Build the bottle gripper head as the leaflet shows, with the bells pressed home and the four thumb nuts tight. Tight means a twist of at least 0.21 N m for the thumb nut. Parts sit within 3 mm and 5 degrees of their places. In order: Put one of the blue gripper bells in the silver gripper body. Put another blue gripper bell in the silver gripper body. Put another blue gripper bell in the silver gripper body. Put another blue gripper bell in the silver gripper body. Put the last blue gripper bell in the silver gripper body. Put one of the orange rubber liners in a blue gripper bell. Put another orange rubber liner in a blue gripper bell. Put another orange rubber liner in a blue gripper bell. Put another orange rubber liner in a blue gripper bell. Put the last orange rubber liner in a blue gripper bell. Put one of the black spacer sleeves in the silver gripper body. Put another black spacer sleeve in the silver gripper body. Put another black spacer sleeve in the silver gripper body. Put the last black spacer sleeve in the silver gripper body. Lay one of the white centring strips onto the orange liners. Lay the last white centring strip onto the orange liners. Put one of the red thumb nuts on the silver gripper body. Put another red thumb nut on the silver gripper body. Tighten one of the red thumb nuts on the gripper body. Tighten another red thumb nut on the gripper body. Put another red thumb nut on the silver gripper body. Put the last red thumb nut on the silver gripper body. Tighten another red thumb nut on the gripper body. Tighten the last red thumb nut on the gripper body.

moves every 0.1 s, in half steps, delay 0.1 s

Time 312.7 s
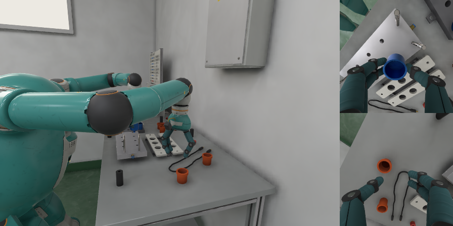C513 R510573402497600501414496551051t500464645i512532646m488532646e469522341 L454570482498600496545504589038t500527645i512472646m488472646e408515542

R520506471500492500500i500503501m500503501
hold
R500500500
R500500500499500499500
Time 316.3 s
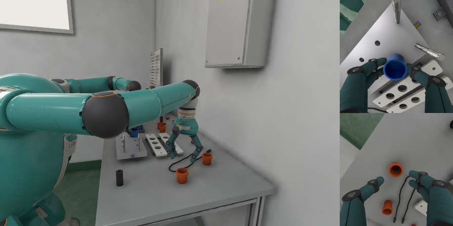C513 R514574396497600501411497546054t500464645i512535647m488535647e468523338 L453579482498600496546504589038t500527645i512472646m488473646e408520543

L497492500500500500500t500502500i500498500m500498500
L499466501t500502500i500497500m500497500
L501442507t500499500i500499500m500499500
L500434527t500502500i500497500m500497500
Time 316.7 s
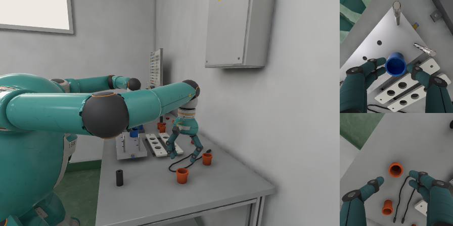C513 R514574396497600501411497546054t500464645i512535647m488535647e468523338 L453573482499600496546504589044t500530645i512470647m488470646e407518543

L500434548t500506500i500495500m500495500
L499442568t500507500i500495500m500495500
L498452582m500496500
L499470595501498501500
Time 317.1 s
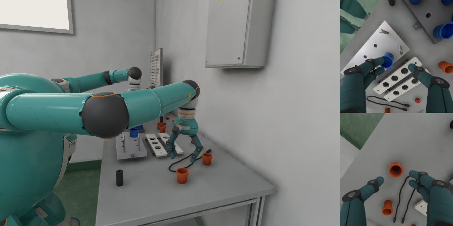C513 R514574396497600501411497546054t500464645i512535647m488535647e468523338 L453560494499600495546505589053t500535645i512465647m488466646e401512547

L499492598
L499520595
L499542589
L498552585
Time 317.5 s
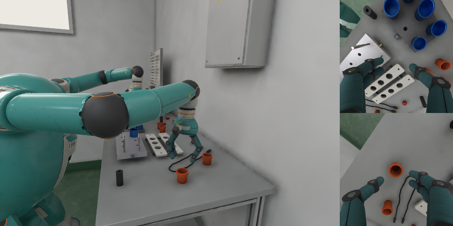C513 R514574396497600501411497546054t500464645i512535647m488535647e468523338 L452560515498600495545505589055t500537645i512465647m488464646e390512553

L497554583
L498546569
L500536554
L501520528
